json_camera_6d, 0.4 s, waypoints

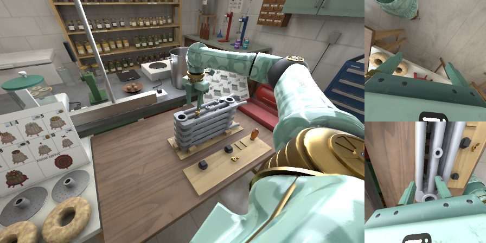R 53 -79 652, 0 77 64, 74 43 -51, 50. L -435 363 20, 1 76 65, -69 47 -55, 110. Base. Head -46 40. Camera 579, 0 -76 -65
{"right": {"position": [0.053, -0.079, 0.652], "rotation": [0.669, -0.476, 0.570, 0.743, 0.432, -0.511], "gripper": 0.050}, "left": {"position": [-0.435, 0.363, 0.020], "rotation": [0.726, 0.441, -0.527, -0.688, 0.475, -0.549], "gripper": 0.110}, "base": [0.000, 0.000, 0.000], "head": [-0.804, 0.704]}

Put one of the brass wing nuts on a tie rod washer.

{"right": {"position": [0.062, -0.059, 0.628], "rotation": [0.564, -0.527, 0.636, 0.826, 0.366, -0.429], "gripper": 0.050}, "left": {"position": [-0.435, 0.363, 0.020], "rotation": [0.726, 0.442, -0.527, -0.688, 0.475, -0.549], "gripper": 0.110}, "base": [0.000, 0.000, 0.000], "head": [-0.804, 0.704]}
